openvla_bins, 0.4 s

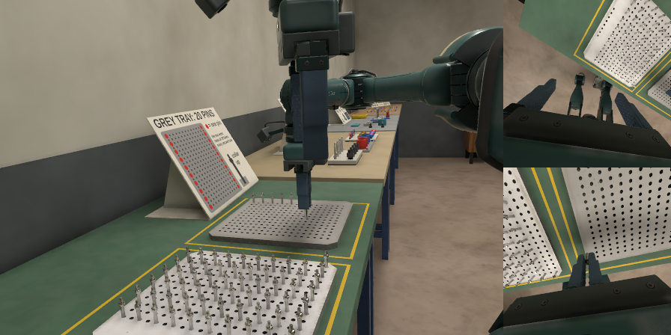R 105 68 782, 6 98 19, 36 -20 91, 7. L 56 -31 395, 7 98 20, 3 -20 98, 110. Base. Camera 319, -7 -98 -19

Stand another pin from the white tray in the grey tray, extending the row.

133 112 202 127 126 127 1 128 128 128 128 128 128 255 128 128 128
